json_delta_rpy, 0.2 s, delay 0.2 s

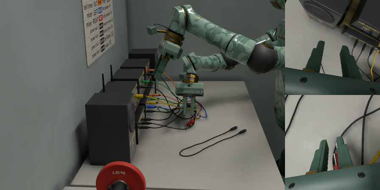R 520 228 70, 2 50 -87, 100 -3 0, 17. L 605 441 285, 42 14 -90, 31 -95 0, 30. Base. Camera 366 1735 622, 21 -93 -30, -98 -21 -4

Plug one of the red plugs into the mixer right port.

{"right": {"position": {"x": -0.2, "y": -0.6, "z": -9.2}}}
